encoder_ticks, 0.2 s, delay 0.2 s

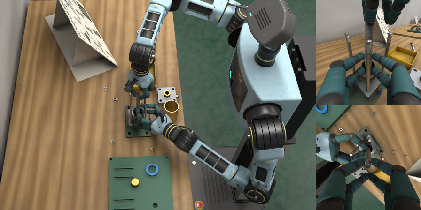R joints 101 25 -94 97 -80 90 -71, 448 -44 186, 0 -1 -100, 80 -60 0, 9, tips 19 -13 130, 19 12 130, -19 5 130, -19 -5 130. L joints -12 18 -29 124 -146 26 -114, 444 -14 96, 69 -70 -17, -71 -70 0, 13, tips 18 15 131, 19 -15 131, -19 -16 132, -19 14 131. Torso joints 745. Base. Camera 497 816 1447, -7 -54 -84, -100 6 5
3200,2328,983,3152,1142,3074,1238,9,19,-13,130,19,12,130,-19,5,130,-19,-5,130,1909,2250,1720,3455,384,2346,751,13,18,15,131,19,-15,131,-19,-16,132,-19,14,131,745,0,0,2048

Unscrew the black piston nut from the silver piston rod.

3233,2300,955,3155,1171,3046,1973,0,19,13,116,20,-26,101,-19,-30,101,-19,30,101,1910,2246,1719,3451,382,2345,750,13,19,15,131,19,-15,131,-19,-12,130,-19,15,132,744,0,0,2048
